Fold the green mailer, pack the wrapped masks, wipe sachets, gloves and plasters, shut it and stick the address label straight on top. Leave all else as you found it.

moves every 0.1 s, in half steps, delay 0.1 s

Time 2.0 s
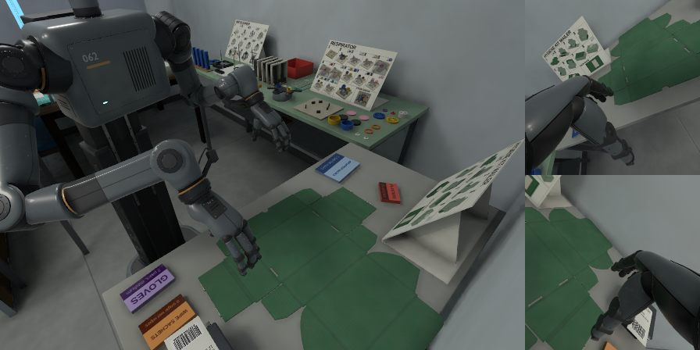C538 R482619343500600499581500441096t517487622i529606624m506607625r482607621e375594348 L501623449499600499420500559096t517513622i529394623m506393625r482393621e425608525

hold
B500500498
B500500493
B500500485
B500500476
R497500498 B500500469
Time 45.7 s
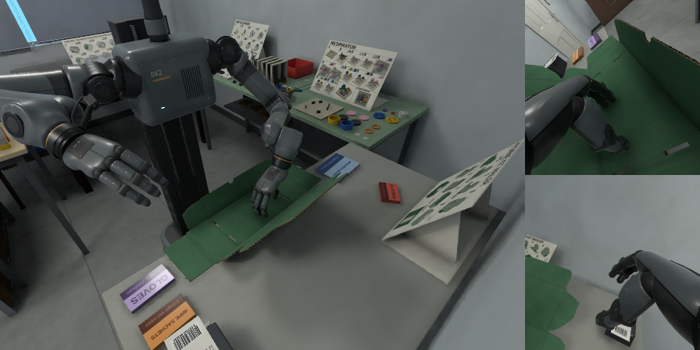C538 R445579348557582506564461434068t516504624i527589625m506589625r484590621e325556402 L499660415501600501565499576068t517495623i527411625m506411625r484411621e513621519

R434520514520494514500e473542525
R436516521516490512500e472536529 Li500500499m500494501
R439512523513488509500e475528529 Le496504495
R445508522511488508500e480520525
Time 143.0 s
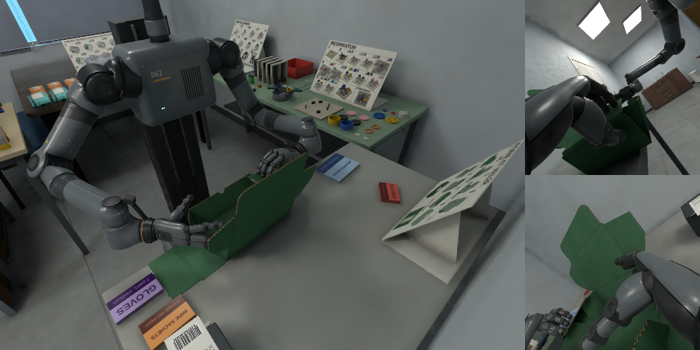C538 R458634380572510569569498428096t527469614i531621616m506628619r480627611e337617415 L498644433442560445543580542043t517483624i526423625m506424624r485423621e485637537

R476514520495492497500r500498502
R482520512487484494500r500498502 L500500497m500500501
R487524508483484490500r500497502e521520505
R491526506479488488500r500496502
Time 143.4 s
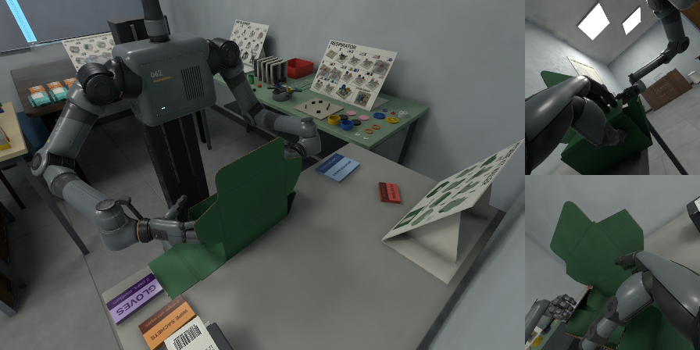C538 R453637384567513573574491433096t527469614i531621616m506628619r480625613e335619420 L498644432442560445543580541043t517483624i526423625m506424625r485423621e486637536

R493526503482494487500
R496526502486498488500r500498501
R498528503488500489500
R498526503489500492500 Lm500500499
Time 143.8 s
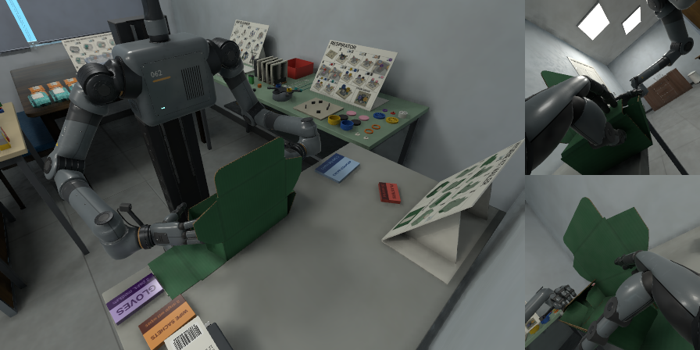C538 R452641385566516573574472439096t527469614i531621616m506628619r480624613e340624423 L498644432442560445543580541043t517483624i526423625m506424625r485423621e486637536

R499520502495500497500 Lm500499499
hold
Rr500498501
hold
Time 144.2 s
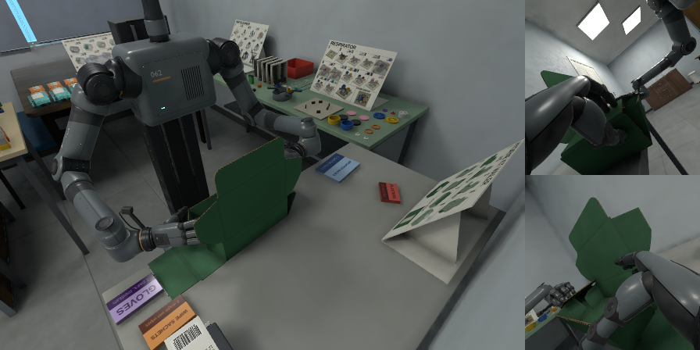C538 R452643386567518572573464441096t527469614i531621616m506628619r480626613e342627425 L498644432442560445543580541043t517483624i526423625m506423624r485423621e486637536

R500510497
Rr500498502
Ri500503498 L500500497
Rr500498501
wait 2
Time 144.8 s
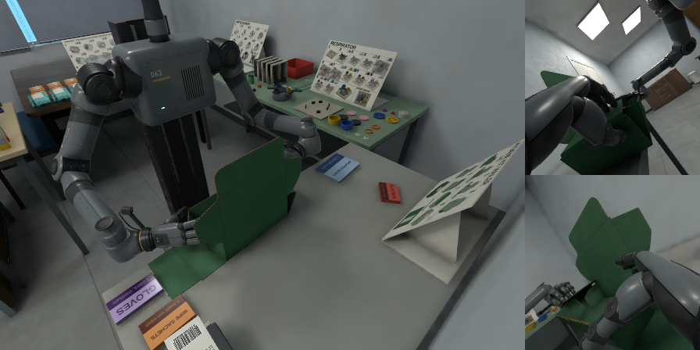C538 R452643385567518572573464441096t527469614i531622615m506628619r480627612e342627425 L498644432442560445543580541043t517483624i526423625m506423624r485423621e486637536

Ri500503498
Rt496502501
Rt494509505r500499501 Lt500499500
Rt494514507
Rt494509505
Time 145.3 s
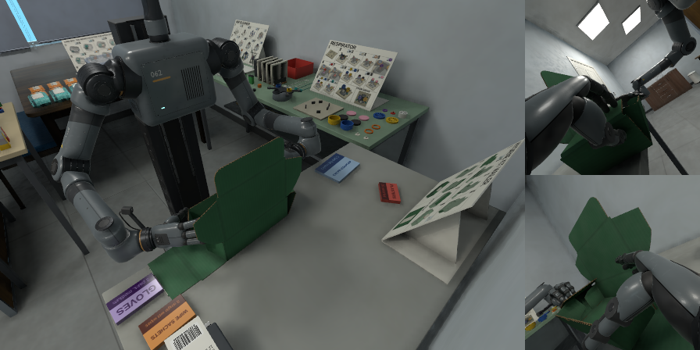C538 R452643386567518572573464441096t522475617i531625614m506628619r480627612e342627425 L498644432442560445543580541043t517483624i526423625m506423624r485423621e486637536

Rt495516506
Rt495516505
Rt495517505
Rt495517503
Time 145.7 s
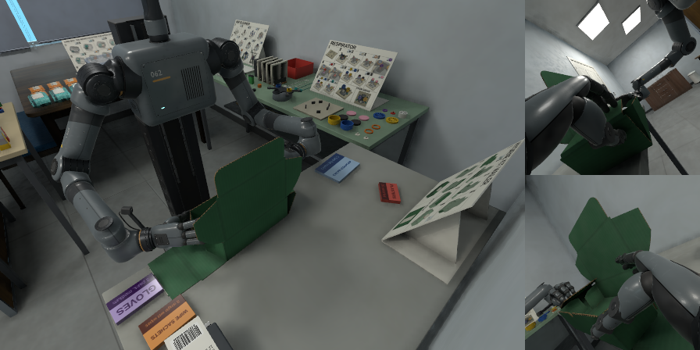C538 R451643385567518572573465441096t516491623i531625614m506628619r480627611e342627425 L497644432442560445543580541043t517483624i526423625m506423624r485423621e486637536

Rt495517503
Rt496515502
Rt496508501
hold
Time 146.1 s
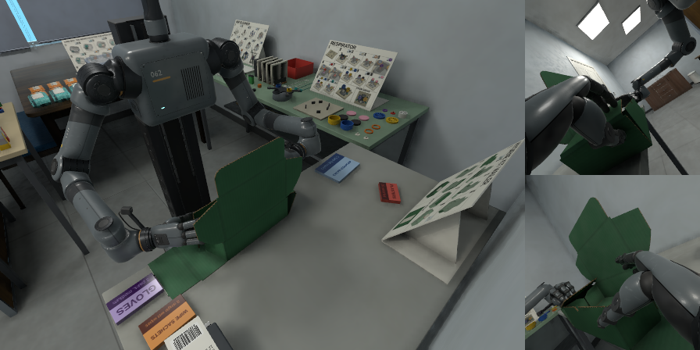C538 R451643386567518572573465441096t511503625i531625614m506628619r480628611e342627425 L497644432442560445543580541044t516483624i526423625m506423624r485423621e486637536

Lt501498499
L498502496
L491502489504500498500
L484502481505502496500
L482504477505502496500t501499500
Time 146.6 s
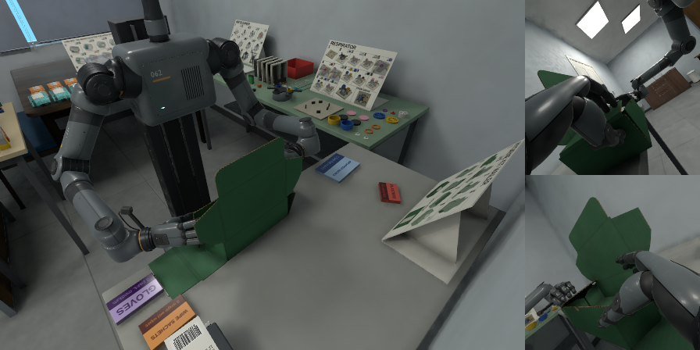C538 R451643386567518572573465441096t511504625i531625614m506628619r480629611e342627425 L496644431442561446544579543043t517483623i526423625m506423624r485423621e486637535

L481506479505500496500
L488506486t501499501
hold
L497504493
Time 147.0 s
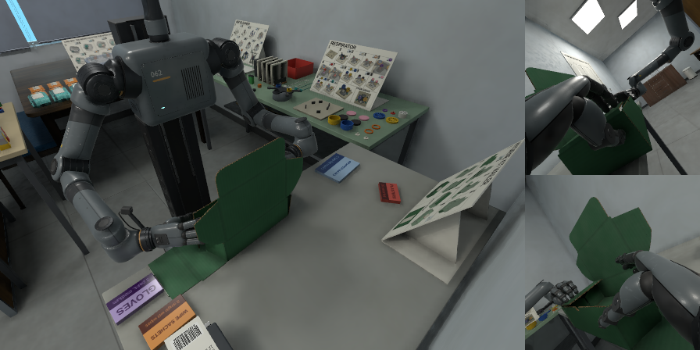C538 R451643386567518572573465441096t510504625i531625614m506628619r480629611e342627425 L494645429444564448546577544043t517483623i526423625m506423624r485423621e486637534

hold
Rt506491499r500500501
Rt505484496r500500501
Rt505483496r500499501
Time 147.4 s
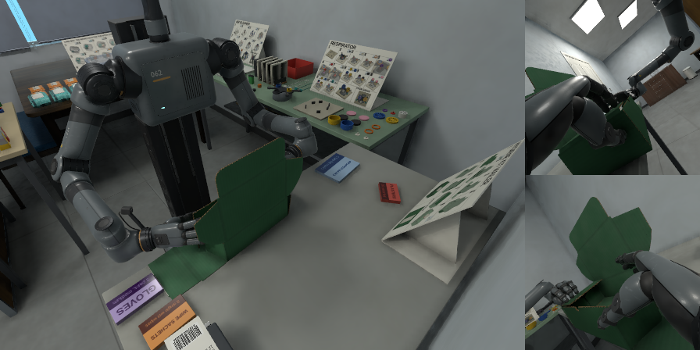C538 R452643385567518572573465441096t513500625i531625614m506628619r480631610e342627425 L493645429444564448546576545043t518483624i526423625m506423624r485423621e486637534

Rt505485495r500499501 Lt499498500
Rt506494498
Rt503499500
Rt501502501
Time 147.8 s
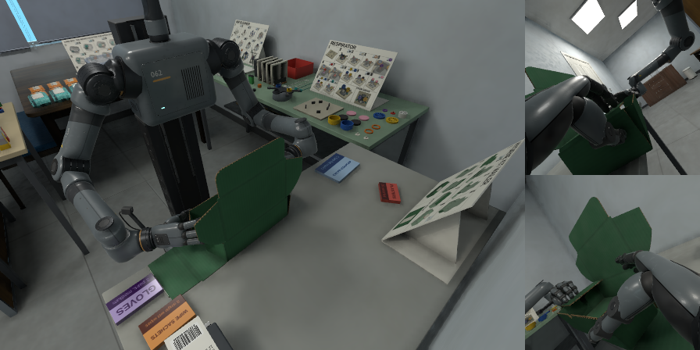C538 R452643386567518572573465441096t520484620i531625614m506628619r479632609e342627425 L493645428444564448546577545043t518483624i526423625m506423624r485423621e486637534

Lt498499500
hold
Rt499503501
hold
Rt500504501
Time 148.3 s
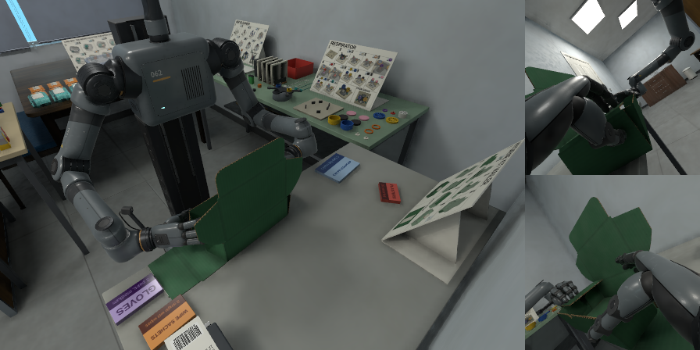C538 R451643386567518572573465441096t520485621i531625614m506628619r479632609e342627425 L493645428444564448546577545043t517483624i526423625m506423624r485423621e486637534

hold
Rt500505501
hold
hold
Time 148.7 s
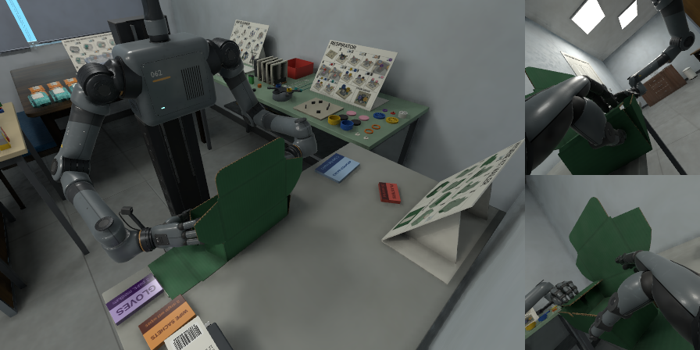C538 R451643385567518572573465441096t520488622i531625614m506628619r479632609e342627425 L493645428444564448546577545043t517483624i526423625m506423624r485423621e486637534

hold
R503500500
R503494500 L500502497501500498500
R503494500 L498504496511500488500
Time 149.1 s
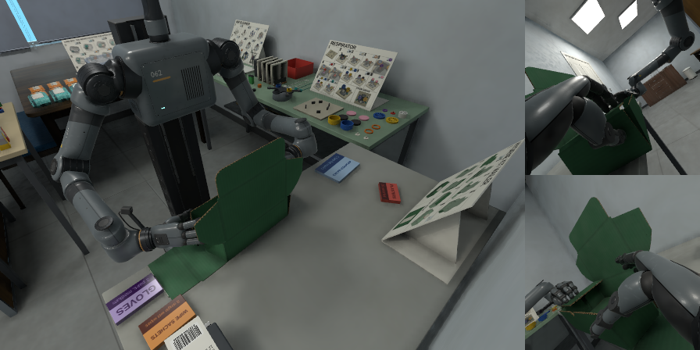C538 R451643385567518572573465441096t519489622i531625614m506628619r479632609e342627425 L493645428444564448546576545043t516483624i526423625m506423624r485423621e486637534

L496506495521500478500
Rr500499500 L495504494526500474500
Rt501501500 L496504495527500472500
Rt501500500 L496504492527500472500
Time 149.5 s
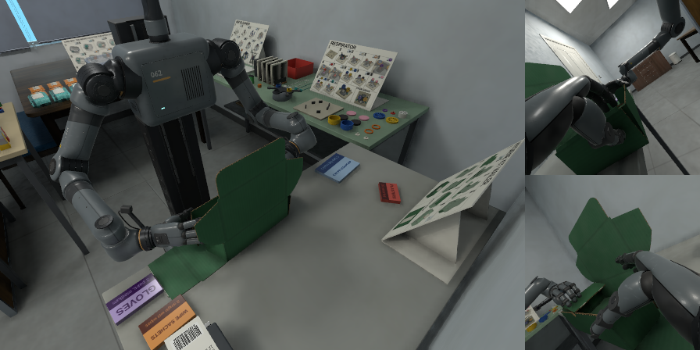C538 R452642385567518572573467441096t519489622i531625614m506628619r480631610e341627424 L493646427455580459557560555043t516482624i526423625m506423624r485423621e490635535

R500500500t501499500r500501500 L494506491525500471500
Rt501498500 L493508493525500471500t501500500i500501500
R500500500 L493508493527500472500
Rr500499501 L491508491527500472500t501501500
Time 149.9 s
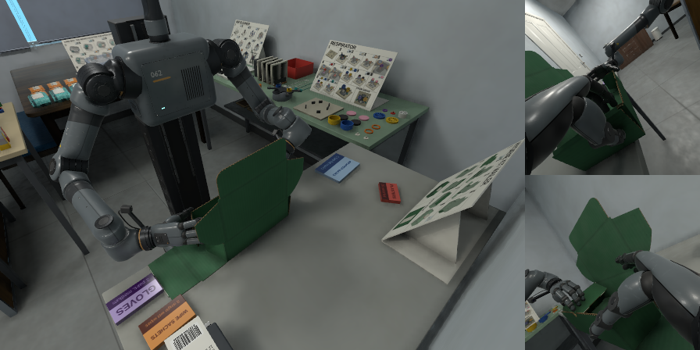C538 R452642385567517572573467440096t520488622i531625614m506628619r479632609e341626424 L492648426474594477568535565042t516482624i526423625m506423624r485423621e498631534

L491510491527500472500m500501501
L493514493527500472500
L495516494524500473500
L497510498514500483500
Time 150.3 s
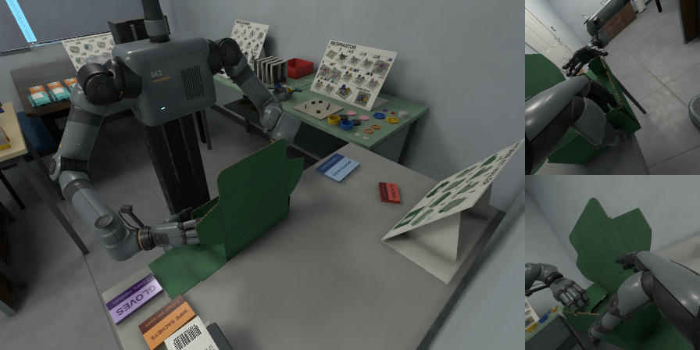C538 R452642385567517572573467440096t520487622i531625614m506628619r479632609e341626424 L491651425494600496572507569043t517483624i526424625m506424625r485423621e504628527

L498504499505500493500m500500499
hold
Rr500499501 L500500500
hold
hold
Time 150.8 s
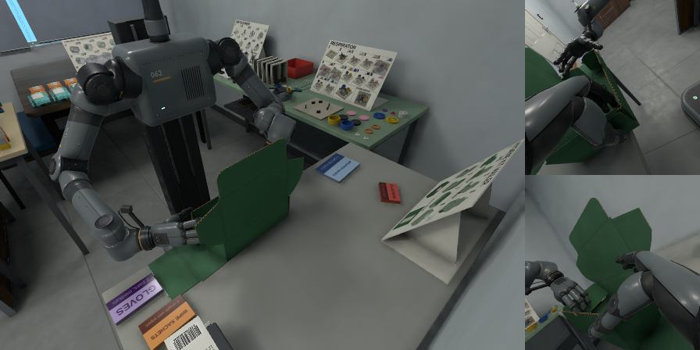C538 R452642385567517572573467440096t520487622i531625614m506628619r479632609e341626424 L491652425499600501572500569043t517483624i526424625m506424624r485423621e506627525

L499500502i500500501
hold
L499500502
hold
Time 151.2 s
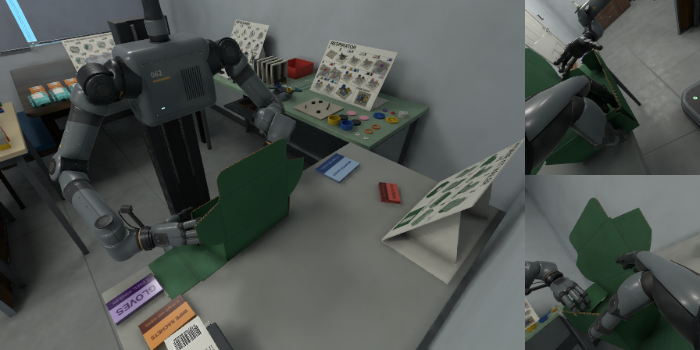C538 R452642385567517572573467440096t520487622i531625614m506628619r479632609e341626424 L491652426499600500572500569043t517483624i526423625m506424624r485423621e506627525

hold
L503504500t500497500i500503499m500502500r500503500
L504506501t500495500m500504500r500505500
L506506502t500495500r500505500
L507506500t500495500m500501501r500505500
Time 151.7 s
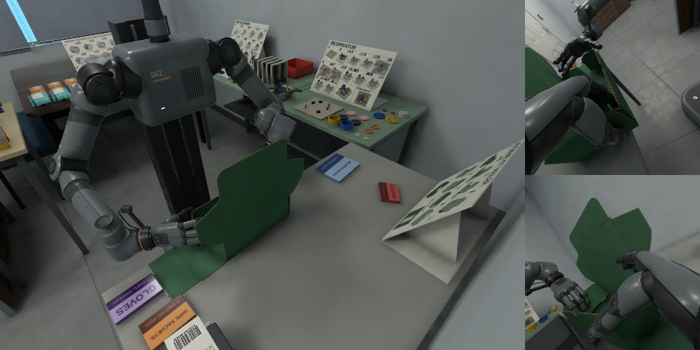C538 R452642385567517572573467440096t520487622i531625614m506628619r480632610e341626424 L491653426499600500572500569038t517480624i526426625m506426624r485427621e506627525

Rr500499501 L509506501t500496500m500499500r500505500e496504499
L508506503t500496500r500502500
L508506503t501489497i499506499m500504499r500502499
L508506503t502476492i499515497m500509498r500504499
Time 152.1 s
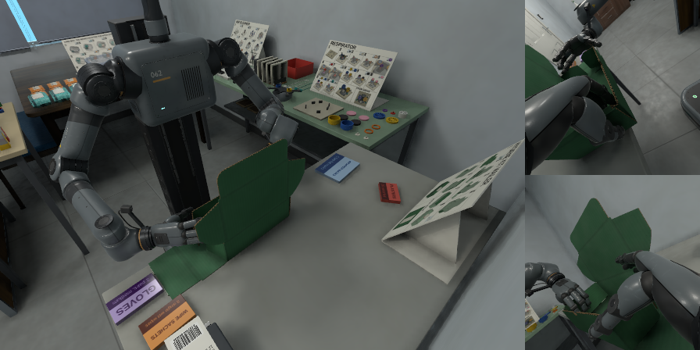C538 R452642385567517572573467440096t520487622i531625614m506628619r480632610e341627424 L493654426499600500572500569033t517475624i526426625m506426624r485430621e505627526

L507506505t503467487i498520495m500512497r500505499
L503504502t503474490
L502502501i499514495m500508498r500503499
L502502501t502484493i499517494m500508498r500503500
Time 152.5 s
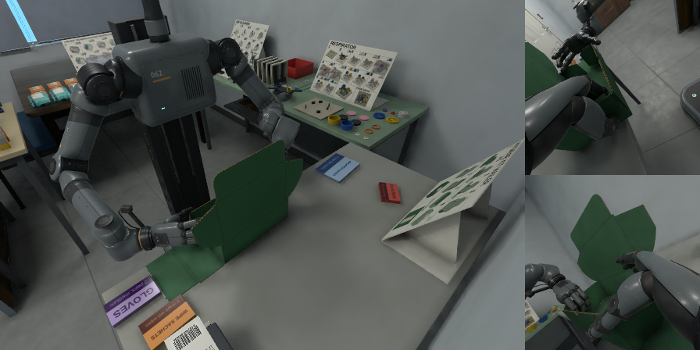C538 R452642385567518572573467440096t520487622i531625614m506628619r480632610e341626424 L494655427499600500572500569004t518457618i525437623m506435622r486434620e506627526

L503504502i499518494m500508498
L505504503t502482492m500508498
Lt503480491i499518493m500509497r500503499
Lm500509497r500504499
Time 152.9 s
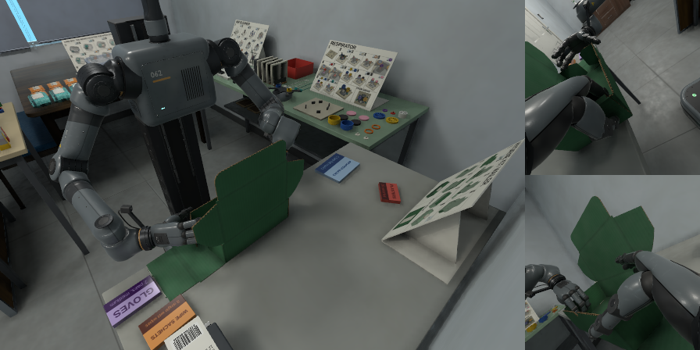C538 R452642385567517572573467440096t520487622i531625614m506628619r480632610e341626425 L495656427499600500572501569003t517458620i525438623m506437623r486436620e505627527

Rr500499501
hold
hold
hold
Li499518493m500510496
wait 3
R493488500t497511502i497476511m500473505r503470511
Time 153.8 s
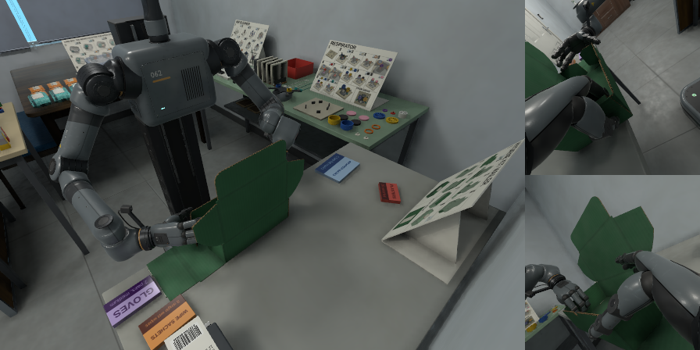C538 R452642385567517572573467440096t520487622i531625614m506628619r480632610e341627425 L494656427499600500572501569003t517458620i525439623m506438623r486437620e506627527

R486476500500500503500t497516502i497471511m500467505r503464511
R483470493495498507500t498515501i498476507m500474503r503471506
R483470486490496515500t499504500i499490501m500488501r501488500
R485472477484494523500t500501500i500496500m500494501e468448455
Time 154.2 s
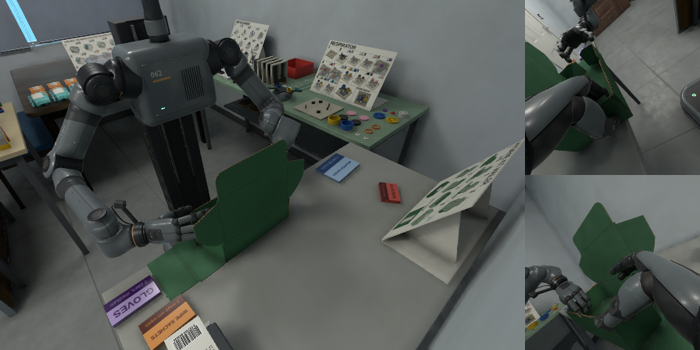C538 R449637384565522573575469442076t517503624i528595625m506597624r483596621e338624424 L495656427499600500572501569003t517458620i525439623m506438623r486437620e506627527

R487474474479494527500i500495500m500495500r500495500
R491474474475492529500t500502500m500495500r500495500 Lt503480491r500504499
R499474477475490529500t500499500i500500499m500500499
R511476488473484520500t500506500i500498500m500499500
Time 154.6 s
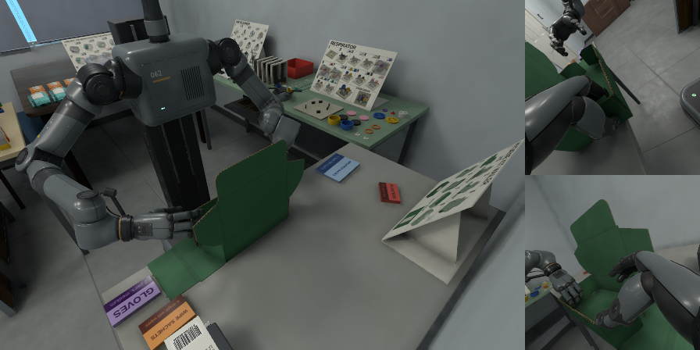C538 R446632379555546570584476451070t517504624i528590625m506590625r484590621e332612414 L495655427499600500572500569003t517459620i525439623m506438623r486438620e506627527

R523478502471480514500t500501500m500499500
R529480508469478512500t500504500i500496500m500498500
R527480510471476514500t500498500i500499500m500499500
R527480507472476512500 Lt503480491m500510495
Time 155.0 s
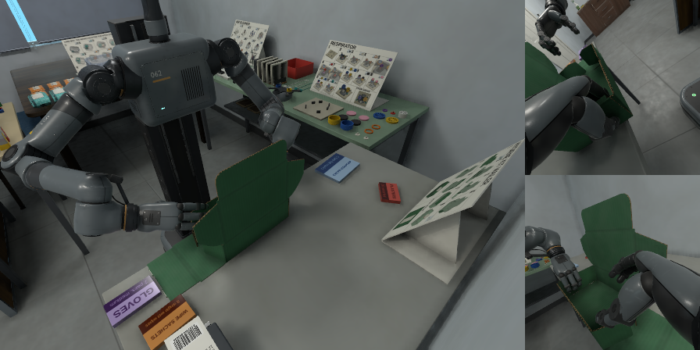C538 R450628379538566565592478469065t517506624i527588625m506589625r484589621e335604404 L495655427499600500572500569003t517459620i525439623m506438623r486438620e506627527

R527482507470476511500
R527482510470478511500
R529482511470478511500
R531486512470476508500
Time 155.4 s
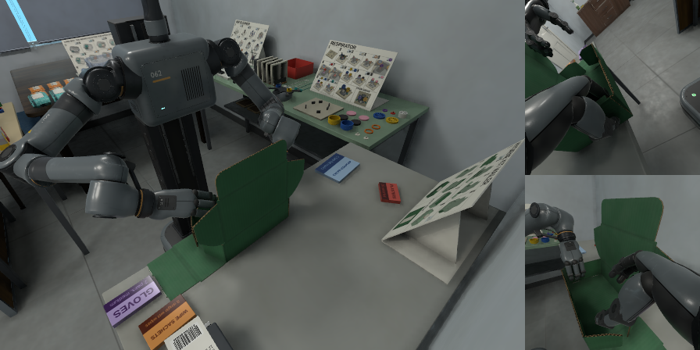C538 R455625380520582554598482490068t517505624i527588625m506589625r484589621e342599395 L494655427499600500572500569003t517459620i525439623m506439623r486438620e506627527

R534490517470476504500
R541496524472474498500 Lt503481492i499517494m500511495
R548500529473472493500
R550502530473472490500
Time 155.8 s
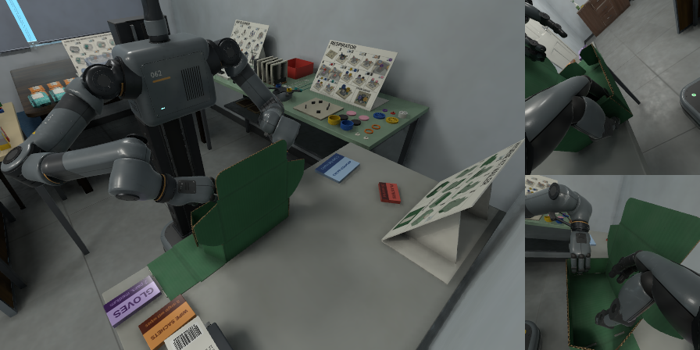C538 R461624383511591540598484510068t517504624i527588625m506589625r484589621e351598389 L495655427499600500572500569003t517459620i525439623m506439623r486438620e506627527

R548502532473474490500 Lt503479492i499517493m500511495r500504498
R547502531474474492500
R544504528474472492500
R544506528474472492500
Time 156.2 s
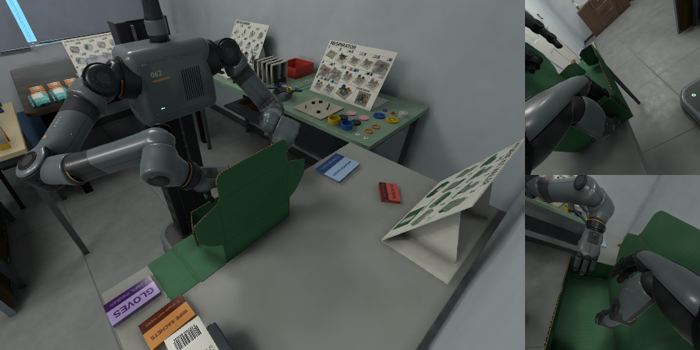C538 R473624390510597521592483536068t517504624i527588625m506589625r484589621e361599386 L494655427499600500572500569003t517459621i525440624m506439623r486439620e506627527

R549508535474474492500
R562516541483474493500
R576526549493474493500
R585534550499476494500
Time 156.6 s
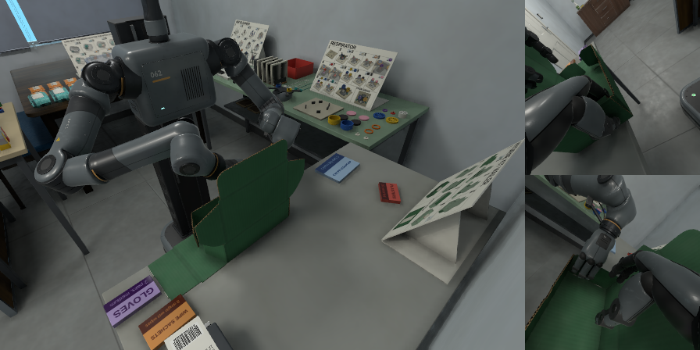C538 R483627396512599509583485554068t517504624i527588625m506589625r484589621e373601385 L494655427499600500572500569003t517459622i525440624m506439623r486439620e506627527

R584538547502478497500
R563540535502486497500
R537540521e532508510 Lm500512494r500502499
R514526508
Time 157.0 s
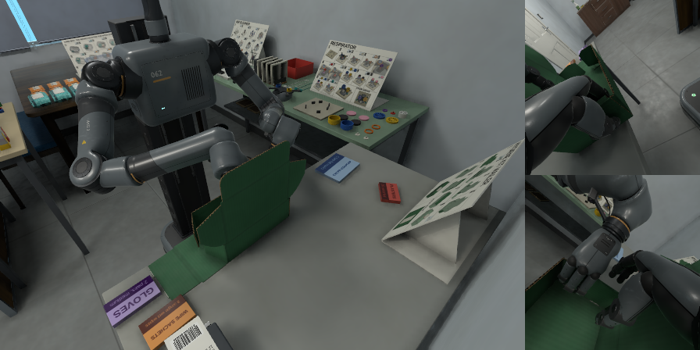C538 R500636406513598511572483567068t517504624i527588625m506589625r484589621e391604388 L495655427499600500572500569003t517459622i525440624m506439623r486439620e506627527

hold
hold
hold
Rt500502500i500497500m500497500r500497500 Lt503482492i499516494
Rt500507500i499491500m500492500r501491500 Lt502485494i499514495m500510495r500501500
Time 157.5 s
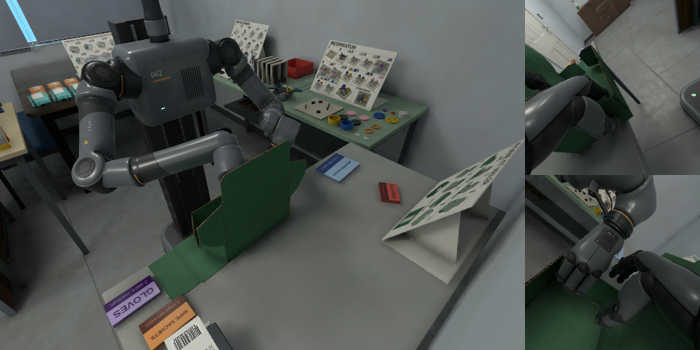C538 R501638406514598511572482567068t517504624i527588625m506589625r484589621e392605388 L495655427499600500572500569003t517459622i525440624m506439623r486439620e506627527

Rt500511500i499488500m500488500r501488500 Lt502487495i499512495
Rt500510500i499488500m500488500r501488500 Lt502488496i499511496m500509495
Rt500510500i500495500m500493500r501494500 Lt501489496
Rt500508500i500495500m500495500r500495500 Li500510496
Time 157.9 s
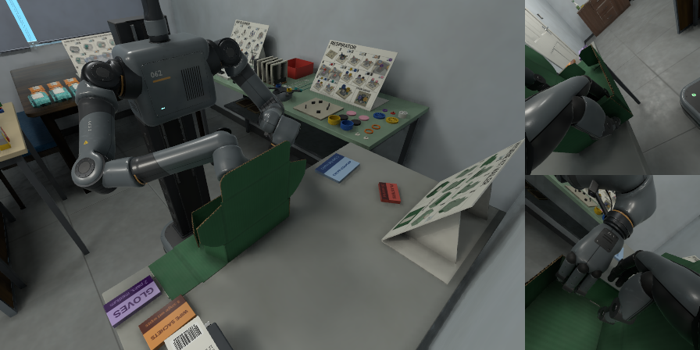C538 R501638406514598511572482567046t517514624i526576625m506577625r485577621e392605388 L495655427499600500572500569004t517460622i525440624m506439623r486438620e506627527

Rt500501500m500498500r500496500 Lt501489496i500510497m500508496
Rt501512497i499489498m500494499
Rt500501500i500499500m500499500
Rt500510498i500496499m500497499
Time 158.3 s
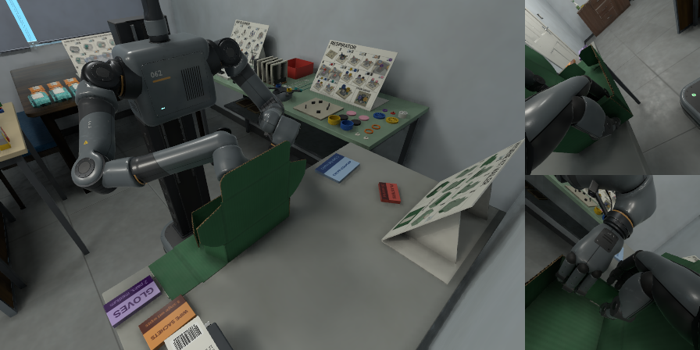C538 R501638406514598511572482567036t517520624i526572625m506573625r485572621e392605388 L495655427499600500572500569004t517460622i525440624m506440623r486439620e506627527

Rt499497501i500504501m500501501
hold
hold
hold
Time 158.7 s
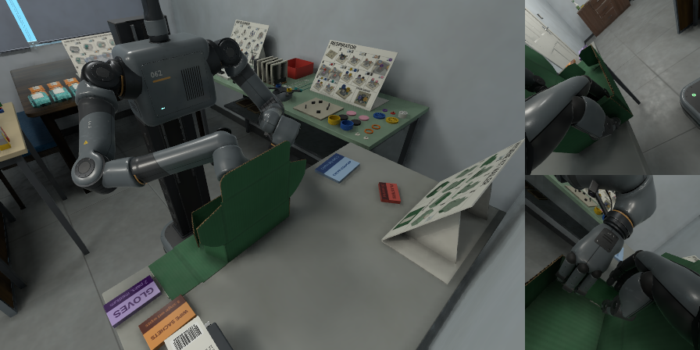C538 R501638406514598511572482567029t517524623i526570625m506571625r485571621e392605388 L495655427499600500572500569004t517460622i525440624m506440623r486439620e506627527

R504502501500498500500 Lt501490496i500509496
R507506500500496500500
R506508502
R503510500 Lt502487496i500510497
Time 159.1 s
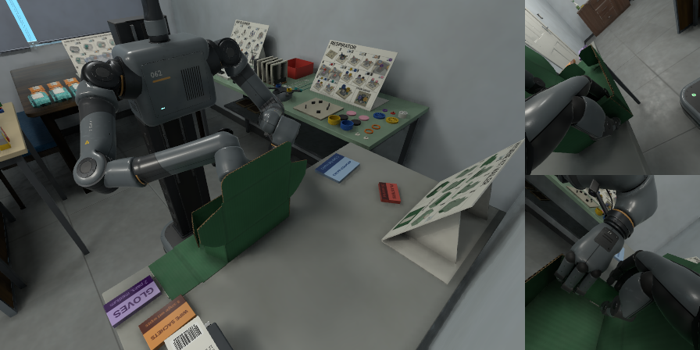C538 R502639406514598511571482568032t517523624i526571625m506571625r485571621e393605388 L495655427499600500572500569004t517460621i525440624m506440623r486439620e506627527

R502510501 Lt502485494i499512496m500509495
R502512501 Lt502484494m500510495r500502499
R500514500
R500518500i500502500 Lt502485494
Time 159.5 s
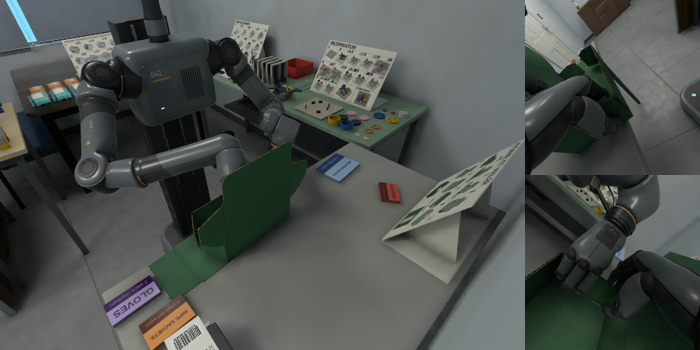C538 R502640407514598512571482568031t517523624i526570624m506571625r485571621e394605389 L495655427499600500572500569004t517460622i525440624m506440623r486439620e506627527

R500524500
R500528500m500501500 Lt502486495i500511496r499501500
R498532499i500503501
R498536499
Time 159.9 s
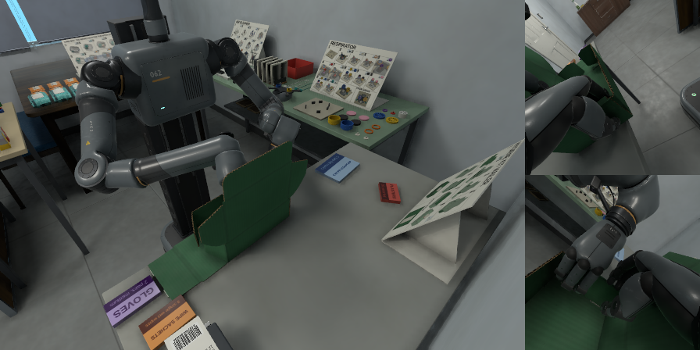C538 R502641407516598512571480568031t517523624i526570624m506571624r485571621e393606389 L495655427499600500572500569004t517460622i525440624m506440623r486439620e506627527

R498536499 Lt502487495m500509495
L501504498
Ri500501502
Ri500501502
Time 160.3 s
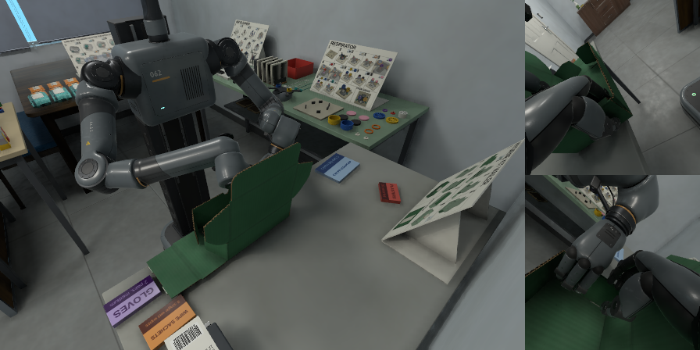C538 R503641407517598513571479567033t517523624i526572624m506572624r485571621e393606389 L495655427500600500572500569004t517461622i525440624m506440623r486439620e506627527

Rm500499500
Ri500499501
Ri500497501 Lt501489496i500508497m500506497
Ri500495500 Lt500496499i500502499m500502499
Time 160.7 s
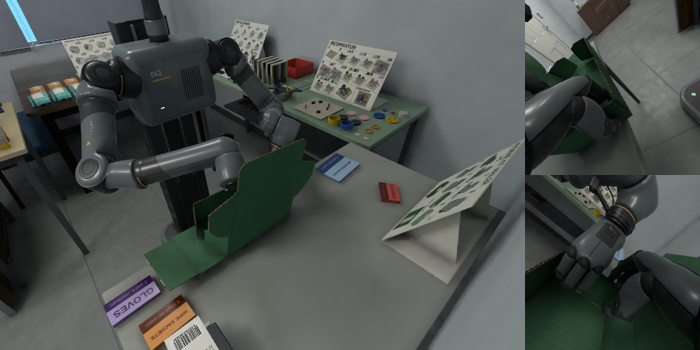C538 R503641407517598514571479567035t517523624i526576625m506571625r485571621e393607390 L495656428500600500572500569004t517462622i525441624m506441622r486439620e506627527

Ri499493500 Lt500499500i500499500m500499500
Ri499490499 Lr500501500
Ri499489499
Ri499488498 Li500501500m500501500
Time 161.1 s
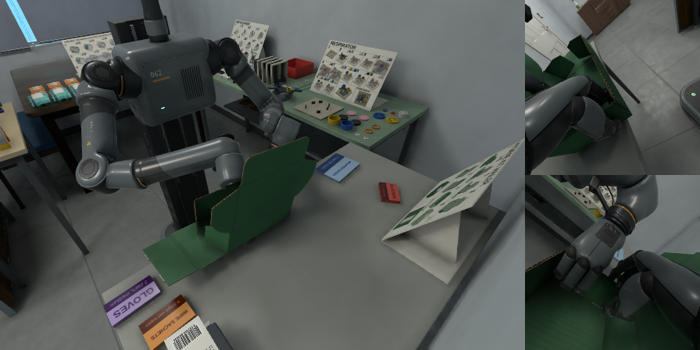C538 R503641407517598514571478567035t517522624i526578626m506571625r485571621e393607390 L495656428500600500572500569008t516464623i525440624m506440622r486440620e506627527

Ri499488498 Lm500501500
Ri499489498 Lt501496499
Ri499492499
R504514501i500501500m500502501
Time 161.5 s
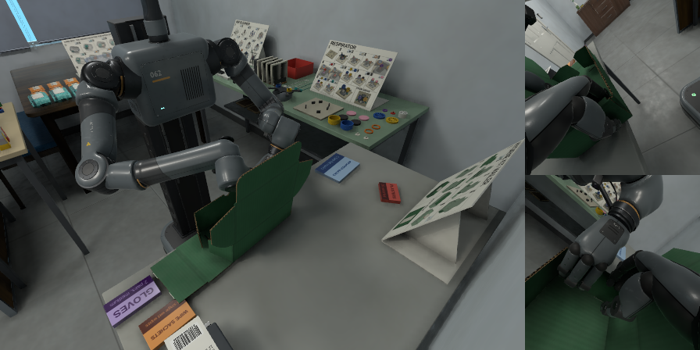C538 R502644406515598513571480567029t517522624i525565624m506571624r485571621e393607390 L494656427499600500572500569007t517463623i525439624m506440622r486440620e506627527

R503504502i501506501m500501500 Lt500496499m500501500
Lt500496498i500503499m500502500
Ri500504501 Li500504499
Rm500502501 Lt499495498
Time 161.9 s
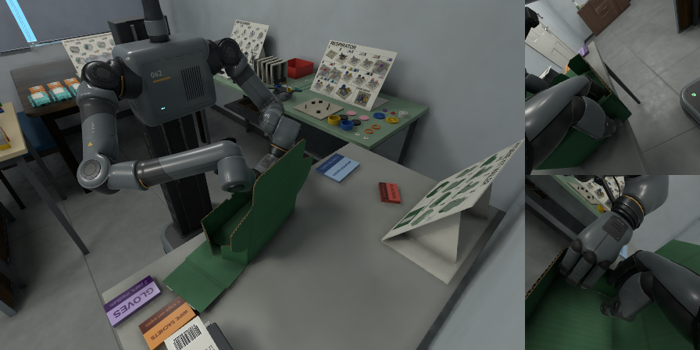C538 R502645407514598512571482568031t517523624i526570625m506571624r485571621e394607390 L495656427499600500572500569006t517463622i525439624m506441622r486440620e506627527

R498494499t500497500i500504500m500505501r500503500 Lt500496499i500503499m500497501r500501501
R498474499t500491500i501509500m500511501r499509500 Lt502484494i499509497m500501500r500502501
R500454500t500486500i501513500m500516500r499513500 Lt503473488i499516494m500505499
R500446500t500485500i501514500m500514499r499514500 Lt504471486i499518493m500507498
R492444501499502502500m500508499 L500500503i498519492m500507497r500501500
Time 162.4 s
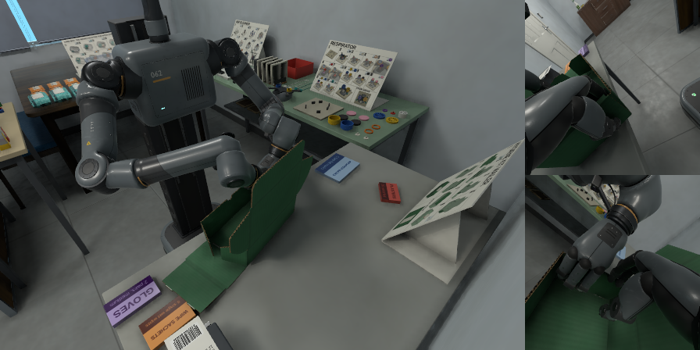C538 R502641406514598511571482568044t517517624i526577625m506579625r485577621e394605389 L495656427499600500572500569005t518461622i525439624m506441623r486442621e506627527

R463440503495514507500 L504500508i498520492m500508497r500502500
R436442504495526511500 L506500512500502500500
R426460494504532512500 L508502516r500505498
R429478482515530510500 L508502516501502498500
